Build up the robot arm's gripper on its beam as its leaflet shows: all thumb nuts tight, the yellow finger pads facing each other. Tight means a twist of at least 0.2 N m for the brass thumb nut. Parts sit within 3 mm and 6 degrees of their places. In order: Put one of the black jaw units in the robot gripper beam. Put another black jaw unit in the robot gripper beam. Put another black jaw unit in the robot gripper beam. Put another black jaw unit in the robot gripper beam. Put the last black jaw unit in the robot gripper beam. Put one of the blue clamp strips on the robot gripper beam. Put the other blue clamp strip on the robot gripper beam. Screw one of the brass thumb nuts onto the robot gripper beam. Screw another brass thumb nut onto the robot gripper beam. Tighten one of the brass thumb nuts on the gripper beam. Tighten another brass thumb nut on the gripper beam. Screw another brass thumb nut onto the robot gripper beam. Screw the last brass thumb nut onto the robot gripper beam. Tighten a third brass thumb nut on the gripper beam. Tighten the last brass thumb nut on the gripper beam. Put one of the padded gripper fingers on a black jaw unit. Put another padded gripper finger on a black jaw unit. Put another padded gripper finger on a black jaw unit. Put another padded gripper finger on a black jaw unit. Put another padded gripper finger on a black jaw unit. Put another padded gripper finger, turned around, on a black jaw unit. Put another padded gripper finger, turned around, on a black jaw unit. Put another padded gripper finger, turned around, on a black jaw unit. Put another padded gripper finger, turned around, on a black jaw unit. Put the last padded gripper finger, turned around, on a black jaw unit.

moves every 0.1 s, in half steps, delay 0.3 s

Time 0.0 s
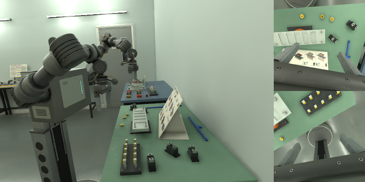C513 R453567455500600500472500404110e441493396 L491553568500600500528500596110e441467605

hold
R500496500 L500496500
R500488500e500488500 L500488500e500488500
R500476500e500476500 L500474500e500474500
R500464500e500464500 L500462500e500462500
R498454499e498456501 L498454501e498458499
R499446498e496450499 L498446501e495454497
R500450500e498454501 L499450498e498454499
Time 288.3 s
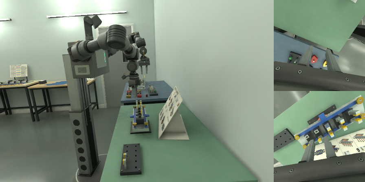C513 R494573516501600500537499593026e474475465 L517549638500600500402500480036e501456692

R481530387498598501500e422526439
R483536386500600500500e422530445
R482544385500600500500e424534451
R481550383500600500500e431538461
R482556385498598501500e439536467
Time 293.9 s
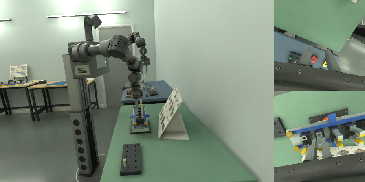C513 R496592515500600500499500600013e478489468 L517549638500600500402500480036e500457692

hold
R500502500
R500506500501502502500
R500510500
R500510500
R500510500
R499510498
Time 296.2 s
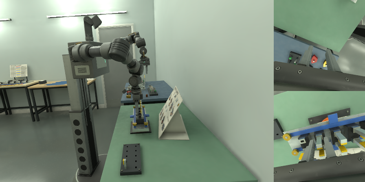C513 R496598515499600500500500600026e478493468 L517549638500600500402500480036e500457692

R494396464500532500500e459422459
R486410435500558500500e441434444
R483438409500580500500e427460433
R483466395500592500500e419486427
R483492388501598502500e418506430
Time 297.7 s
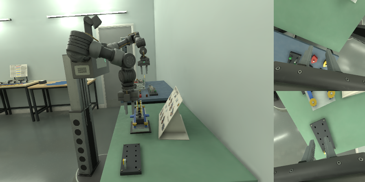C513 R486582456500600500597501475026e436485436 L517549638500600500402500480036e500457692

R484582392498596501500
R485588402500588500500
R486596415499576498500
R492592442498552499500
R498582471498526499500
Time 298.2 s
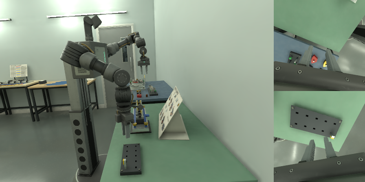C513 R481601427499600500541501409026e431496434 L517549638500600500402500480036e500457692

R502564493499510498500
R503546503
R503528503
hold
R501502502
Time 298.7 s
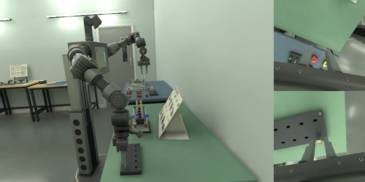C513 R479623413500600500500500400026e438513439 L517549638500600500402500480036e500457692

hold
hold
hold
R501500502500500500474
hold
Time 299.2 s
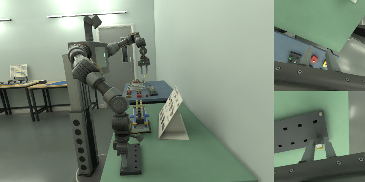C513 R479626413500600500500500400026e439515440 L517549638500600500402500480036e500457692

hold
hold
R500496500e504490501
R500478500
R502456506500494500500
R503432526500474500500
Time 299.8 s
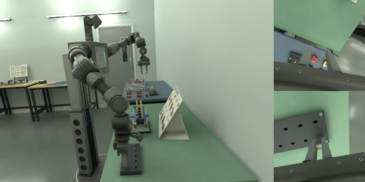C513 R479626413500600500500500400013e439515440 L517549638500600500402500480036e500457692

R507418548500450500500
R512418573501424502500
R515430591501408502500
R518442599501398502500
R519450598500398500500
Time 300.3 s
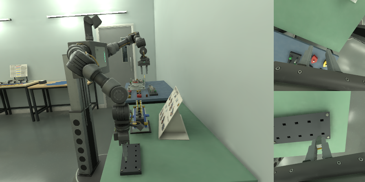C513 R480614418501600500518500402013e435504436 L517549638500600500402500480036e501456692

R519456598500398500500
R517462597501398502500
R518466599501398502500e533492514
R519470598501398502500
R519472598502398499500
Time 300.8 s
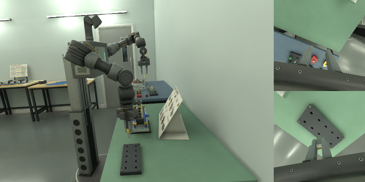C513 R485598443501600499587499451013e435494435 L517549638500600500402500480036e501456692

R521474598502400499500
R518478599500400500500
R517480597500400500500
R519484598501400502500e569480545
R519490596501402502500e570484551
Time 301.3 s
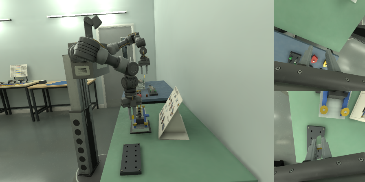C513 R490591468500600500591500540013e446491440 L517549638500600500402500480036e500457692

R517496591500408500500e564490550
R513506577502420499500e552498546
R508514552502446499500
R504520528500470500500
R501518510500488500500
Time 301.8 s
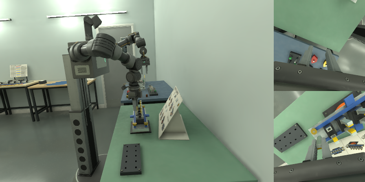C513 R494587493500600499527501596013e463487452 L517549638500600500402500480036e501457692

R501514502
R499510498
R500508500
hold
hold
